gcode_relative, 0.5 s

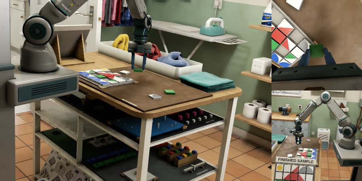R 546 -113 88, 0 -1 -100, 72 -69 1, 41. Base. Camera -800 -1265 523, 72 62 -30, 67 -74 8

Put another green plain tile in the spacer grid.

G91 G1 X-58.2 Y99.5 Z-5.1 A0.1 B0.1 C21.9 S36.1
